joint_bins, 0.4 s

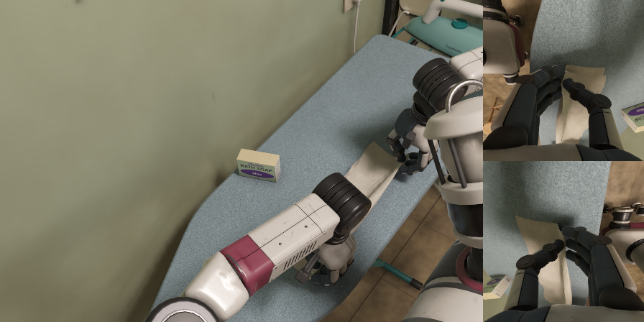R joints 155 71 73 139 -76 -90 -114, 464 -278 923, 15 0 -99, -99 -1 -15, 1, tips 0 -8 143, 23 7 145, 0 11 147, -23 8 145. L joints 146 24 83 128 -73 -81 -79, 462 43 922, 15 0 -99, 99 0 15, 1, tips 0 9 143, 23 -6 146, 0 -10 147, -23 -7 145. Torso joints 70. Camera 191 434 1796, 49 -43 -76, -75 -65 -11

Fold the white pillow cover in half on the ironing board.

128 133 127 137 123 130 132 0 128 128 128 128 128 128 128 128 128 128 128 128 126 126 129 137 121 128 140 0 128 128 128 128 128 128 128 128 128 128 128 128 129
